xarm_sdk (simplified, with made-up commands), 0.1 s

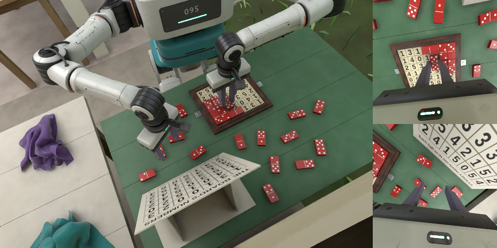R 501 -200 852, 0 0 -100, 67 -74 0, 69. L 381 42 824, 0 0 -100, 18 -98 0, 26. Base. Camera 834 -146 1574, -48 3 -88, 27 96 -12
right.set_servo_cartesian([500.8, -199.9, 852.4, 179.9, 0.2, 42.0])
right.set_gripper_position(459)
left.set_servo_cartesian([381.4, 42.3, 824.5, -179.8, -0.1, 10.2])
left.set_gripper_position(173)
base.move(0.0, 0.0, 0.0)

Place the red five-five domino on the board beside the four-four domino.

left.set_servo_cartesian([382.5, 41.8, 819.2, -179.8, -0.2, 10.2])
left.set_gripper_position(6)
base.move(-0.2, 0.0, 0.0)
